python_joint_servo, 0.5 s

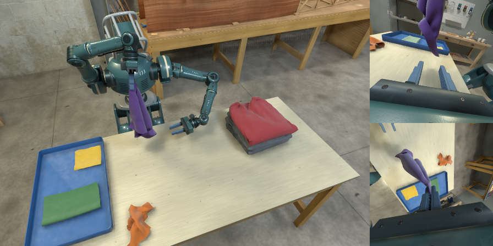R joints 146 6 -99 70 -63 105 -32, 431 -20 1330, 40 -17 -90, 92 7 39, 2. L joints 53 71 -81 103 -11 53 -113, 393 170 942, 4 -99 -13, -100 -4 0, 40. Torso joints 388. Base. Camera 1326 -28 1938, -68 20 -70, 29 96 0
right.servo_j([2.541, 0.109, -1.722, 1.223, -1.105, 1.828, -0.558])
right.gripper.move(0.002)
left.servo_j([0.920, 1.236, -1.416, 1.791, -0.186, 0.922, -1.967])
left.gripper.move(0.040)
torso.move(0.388)
base.move(0.000, 0.000, 0.000)

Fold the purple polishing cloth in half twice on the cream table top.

right.servo_j([2.504, 0.201, -1.749, 1.575, -1.117, 1.673, -0.335])
right.gripper.move(0.000)
left.servo_j([0.919, 1.236, -1.416, 1.791, -0.185, 0.923, -1.969])
